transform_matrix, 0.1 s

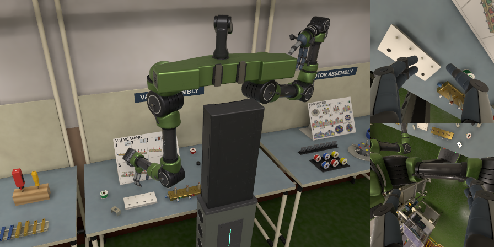R 164 -449 1665, -18 50 -85, 36 -77 -53, 126, tips 0 -75 146, 12 74 147, -12 74 147. L 406 300 923, 0 -2 -100, 62 -79 1, 56, tips 0 37 146, 12 -36 146, -12 -36 147. Base. Camera -1059 483 2111, 84 -26 -48, -30 -95 0
right matrix: 0.914 0.362 -0.184 0.164 0.404 -0.768 0.496 -0.449 0.038 -0.528 -0.848 1.665; gripper: 0.126; thumb: 0.000 -0.075 0.146; index: 0.012 0.074 0.147; middle: -0.012 0.074 0.147
left matrix: 0.785 0.619 -0.003 0.406 0.619 -0.785 -0.016 0.300 -0.012 0.011 -1.000 0.923; gripper: 0.056; thumb: 0.000 0.037 0.146; index: 0.012 -0.036 0.146; middle: -0.012 -0.036 0.147
base: 0.000 0.000 0.000

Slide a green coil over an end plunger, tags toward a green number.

right matrix: 0.914 0.362 -0.184 0.163 0.404 -0.768 0.496 -0.449 0.038 -0.528 -0.848 1.665
left matrix: 0.566 0.824 -0.001 0.421 0.824 -0.566 -0.001 0.383 -0.002 0.000 -1.000 0.925
